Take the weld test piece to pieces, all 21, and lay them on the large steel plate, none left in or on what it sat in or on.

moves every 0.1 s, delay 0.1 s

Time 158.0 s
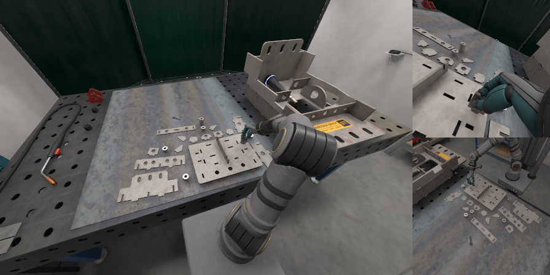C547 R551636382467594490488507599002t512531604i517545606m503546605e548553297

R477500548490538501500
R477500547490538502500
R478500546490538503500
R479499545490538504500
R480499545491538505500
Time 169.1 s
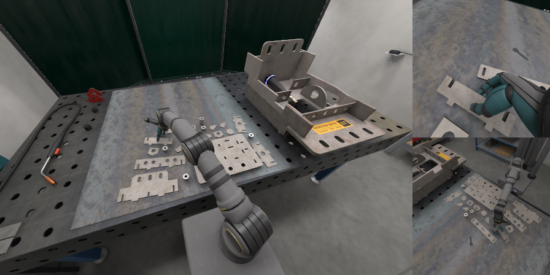C547 R431650393460584462503542590019t513525605i517557605m503555605e495585323

R501482517512500499500t500496500i501501500m500503500
R501465507512498494500t500491500i501508500m500508500
R503449497513497488500t500486500i501514500m500514500
R512441482514496484500t500483500i500517500m500516500
R523443468514496482500t500482500i500518500m500518500
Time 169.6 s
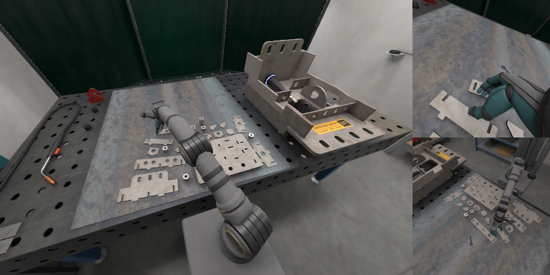C547 R432637398469592477503525597038t513514605i518565605m503565605e494583320

R533452456513497483500t500481500i500518500m500518500
R538461449510498485500t500483498i500513500m500516500
R541469447508499487500
R542473447507500489500i500504499
R536478455506500490500m500502500
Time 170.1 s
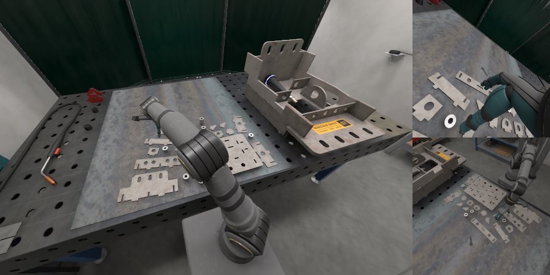C547 R447618379491599494503506600081t513491603i518587605m503588605e500558297

R528483464504500492500t500499500
R517491479502500494500
R508496490
hold
hold
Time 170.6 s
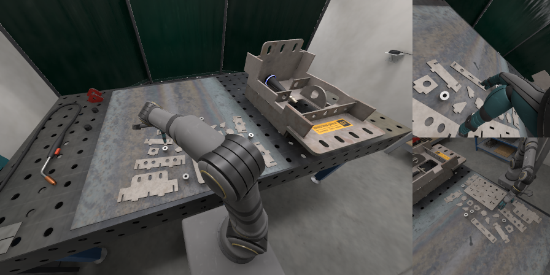C547 R456612367500600500503500600081t513489603i518588604m503590606e512550285

hold
hold
hold
hold
hold
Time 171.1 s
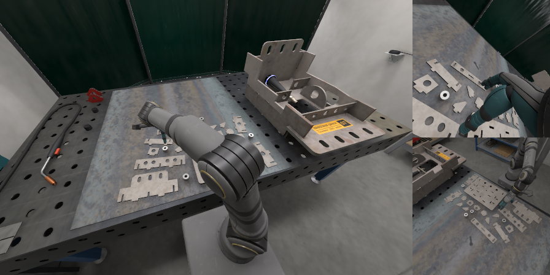C547 R456612367501600500503500600081t513489603i518589604m503590606e512550285

hold
hold
hold
hold
hold
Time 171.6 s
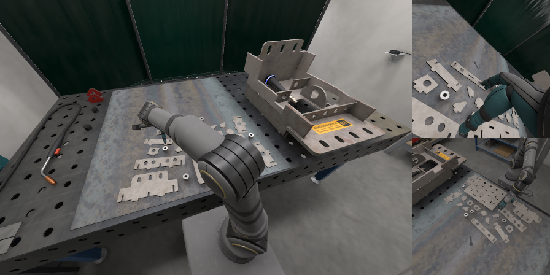C547 R456612367501600500503500600081t513489603i518589604m503590606e512550285

done
